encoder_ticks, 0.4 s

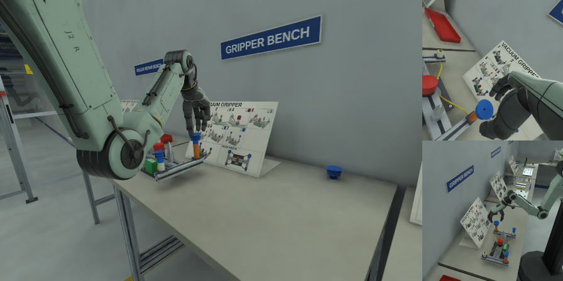R joints 5 9 120 1 -92 -2, 595 -20 1034, 1 0 -100, 100 -5 1, 66, tips 20 13 148, 31 98 150, 8 98 150, -13 48 76. Torso joints 756. Base. Camera -126 -319 1193, 92 31 -26, 30 -95 -7
2104,2154,3415,2064,1000,2028,66,20,13,148,31,98,150,8,98,150,-13,48,76,756,0,0,2048

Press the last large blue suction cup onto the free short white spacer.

2208,2155,3411,2032,997,2068,69,20,12,148,30,100,150,8,100,150,-13,49,80,756,0,0,2048
